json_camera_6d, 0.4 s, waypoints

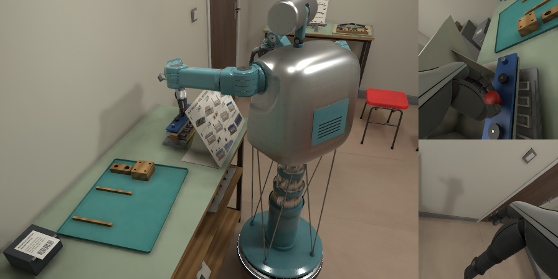R 267 -405 1734, 3 82 57, -50 -48 72, 96, tips 15 -12 123, 21 106 124, 4 106 125. L -134 -143 1563, 4 82 57, -35 -52 78, 24, tips 16 -27 124, 24 -67 125, 6 -67 125. Base. Camera 898, -3 -82 -57
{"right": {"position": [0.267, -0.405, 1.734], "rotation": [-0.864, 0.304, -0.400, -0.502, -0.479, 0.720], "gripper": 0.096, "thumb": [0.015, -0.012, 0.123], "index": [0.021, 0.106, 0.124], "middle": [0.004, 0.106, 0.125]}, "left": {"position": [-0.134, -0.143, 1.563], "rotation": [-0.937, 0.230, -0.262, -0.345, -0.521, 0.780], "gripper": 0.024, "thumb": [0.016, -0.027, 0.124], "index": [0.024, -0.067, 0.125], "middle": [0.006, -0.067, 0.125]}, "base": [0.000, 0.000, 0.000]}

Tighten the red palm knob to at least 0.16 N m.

{"right": {"position": [0.267, -0.404, 1.734], "rotation": [-0.864, 0.307, -0.399, -0.502, -0.476, 0.722], "gripper": 0.096, "thumb": [0.015, -0.012, 0.123], "index": [0.021, 0.106, 0.124], "middle": [0.004, 0.106, 0.125]}, "left": {"position": [-0.134, -0.143, 1.563], "rotation": [-0.908, 0.257, -0.332, -0.419, -0.504, 0.755], "gripper": 0.025, "thumb": [0.016, -0.026, 0.124], "index": [0.024, -0.068, 0.125], "middle": [0.006, -0.068, 0.125]}, "base": [0.000, 0.000, 0.000]}
